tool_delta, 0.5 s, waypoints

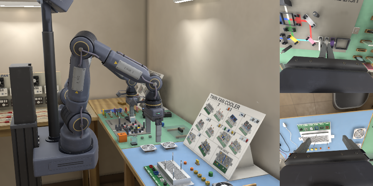R 53 444 1225, 0 100 0, -31 0 95, 110. L -55 555 1896, 0 100 0, -31 0 95, 4. Base. Camera 605, 0 21 98, 100 0 0

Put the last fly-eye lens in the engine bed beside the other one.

R500500500 L501500513500500500496 B500500500
